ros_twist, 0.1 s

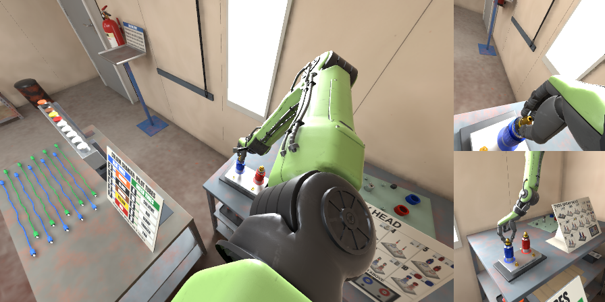R 363 -512 990, 7 8 -99, 70 -72 -1, 14, tips 15 30 124, 24 58 126, 6 60 126, -11 43 57. Base. Head -52 50. Camera 98 -62 1644, 39 -51 -77, -79 -61 0

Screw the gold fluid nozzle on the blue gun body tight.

twist: {linear: {x: 0.000, y: 0.000, z: 0.000}, angular: {x: 0.05, y: -0.01, z: -0.02}}
gripper: {position: 0.000}
thumb: {thumb_x: 0.001, thumb_y: -0.012, thumb_z: 0.001}
index: {index_x: 0.000, index_y: 0.000, index_z: 0.000}
middle: {middle_x: 0.000, middle_y: 0.000, middle_z: 0.000}
ring: {ring_x: 0.000, ring_y: 0.000, ring_z: -0.013}
cmd_vel: {linear: {x: 0.000, y: 0.000}, angular: {z: 0.00}}
head: {pan: 0.00, tilt: 0.00}
